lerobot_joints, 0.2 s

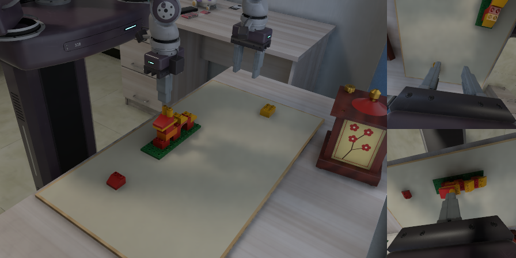R joints -42 21 38 104 0 17 41, 302 27 150, 0 0 -100, -1 100 0, 0. L joints 11 26 26 105 0 22 79, 406 259 174, 0 0 -100, -100 -1 0, 49. Torso joints 741. Base. Camera 791 -567 583, -46 69 -57, 81 58 5
{"right_j1.pos": -41.7, "right_j2.pos": 21.3, "right_j3.pos": 38.2, "right_j4.pos": 103.6, "right_j5.pos": 0.1, "right_j6.pos": 17.1, "right_j7.pos": 40.9, "right_grip.pos": 0, "left_j1.pos": 11.5, "left_j2.pos": 26.4, "left_j3.pos": 26.0, "left_j4.pos": 105.4, "left_j5.pos": 0.2, "left_j6.pos": 22.3, "left_j7.pos": 79.0, "left_grip.pos": 52, "t1.pos": 740.7, "forward.pos": 0.0, "left.pos": 0.0, "turn_left.pos": 0.0}

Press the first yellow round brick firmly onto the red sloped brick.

{"right_j1.pos": -42.2, "right_j2.pos": 21.2, "right_j3.pos": 38.7, "right_j4.pos": 104.0, "right_j5.pos": 0.2, "right_j6.pos": 16.3, "right_j7.pos": 41.3, "right_grip.pos": 0, "left_j1.pos": 11.5, "left_j2.pos": 26.4, "left_j3.pos": 26.0, "left_j4.pos": 105.4, "left_j5.pos": 0.2, "left_j6.pos": 22.2, "left_j7.pos": 79.0, "left_grip.pos": 52, "t1.pos": 740.7, "forward.pos": 0.2, "left.pos": -0.2, "turn_left.pos": 0.0}
